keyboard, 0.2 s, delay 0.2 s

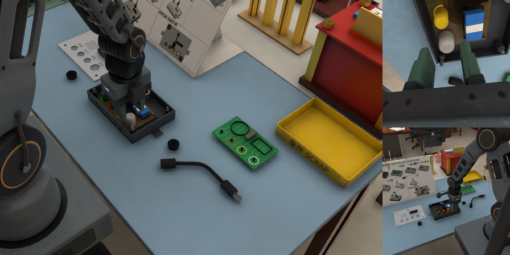R -112 714 683, 0 100 1, 76 0 65, 38. Base. Camera 787, 3 75 66, 100 -4 0

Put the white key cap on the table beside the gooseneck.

> d1 f13
